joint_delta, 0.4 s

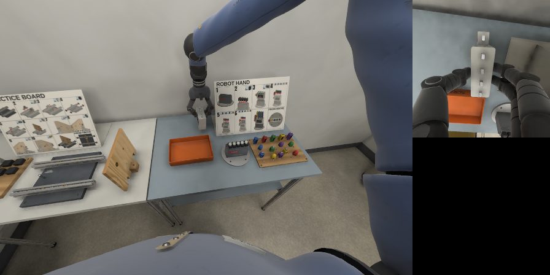R joints 121 3 -129 95 -51 27 -106, 764 98 98, 0 -1 -100, 29 -96 1, 36, tips 0 -29 176, 15 29 178, -15 29 178. Torso joints 579. Base. Camera 135 5 612, 65 6 -75, 9 -100 0

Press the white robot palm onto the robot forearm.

R503515544522457500663485t500523492i500482494m500481494 B500500500
